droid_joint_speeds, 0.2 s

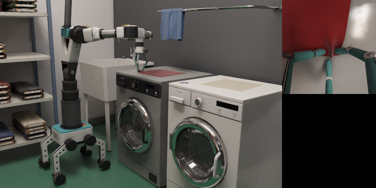R joints 104 64 -103 102 -88 84 64, 511 -294 864, 0 0 -100, -90 45 0, 24, tips 0 -16 199, 18 11 199, -15 9 199. Torso joints 280. Base. Camera -953 -2277 1242, 58 78 -23, 80 -60 0

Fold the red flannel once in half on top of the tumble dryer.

[0.00, 0.02, 0.00, 0.01, 0.00, 0.00, -0.01, 0.91, 0.000, 0.014, 0.000, -0.016, -0.012, -0.001, 0.010, -0.006, 0.000, 0.000, 0.000, 0.000, 0.00]
